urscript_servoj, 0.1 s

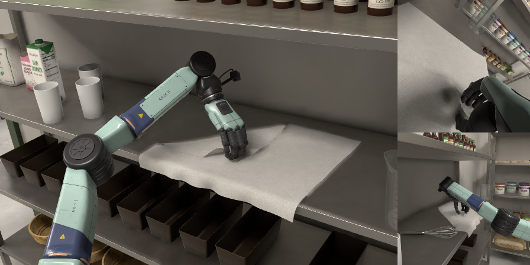R joints 105 -66 85 43 36 110 77, 474 402 14, -4 -4 -100, 44 -90 1, 23, tips 16 34 121, 21 71 124, 4 74 124, -13 77 122, -27 78 109. Camera 245 -662 640, 12 88 -46, 98 -17 -8
servoj([1.8256, -1.1513, 1.4764, 0.7556, 0.6276, 1.9246, 1.3355])
rq_move(194)
set_thumb([0.016, 0.034, 0.121])
set_index([0.021, 0.071, 0.124])
set_middle([0.004, 0.074, 0.124])
set_ring([-0.013, 0.077, 0.122])
set_little([-0.027, 0.078, 0.109])

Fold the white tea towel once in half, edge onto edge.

servoj([1.8232, -1.1555, 1.4768, 0.7589, 0.6279, 1.9217, 1.3359])
rq_move(211)
set_thumb([0.016, 0.034, 0.122])
set_index([0.021, 0.066, 0.124])
set_middle([0.004, 0.068, 0.124])
set_ring([-0.013, 0.068, 0.122])
set_little([-0.027, 0.070, 0.109])
